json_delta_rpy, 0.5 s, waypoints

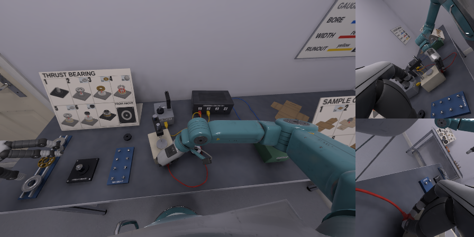R 330 1 43, 17 7 -98, -23 97 3, 2, tips 18 36 124, 16 60 125, 7 45 63. L 310 338 219, 12 -32 -94, -32 88 -34, 96, tips 15 12 123, 21 -106 124, 4 -106 125. Base. Camera 134 -12 539, 65 -10 -75, -16 -99 0

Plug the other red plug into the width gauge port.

{"right": {"position": {"x": 7.2, "y": -1.3, "z": -1.4}, "rotation": {"roll": -0.1, "pitch": -0.5, "yaw": 0.2}, "grip": 0.00, "thumb": {"thumb_x": -1.3, "thumb_y": 28.0, "thumb_z": -12.0}, "index": {"index_x": 5.1, "index_y": -29.0, "index_z": -14.0}, "middle": {"middle_x": -0.1, "middle_y": -0.5, "middle_z": 0.3}}, "left": {"position": {"x": 0.0, "y": 0.1, "z": 0.4}}, "base": {"forward": 0.0, "left": 0.4, "turn_left": 0.0}}
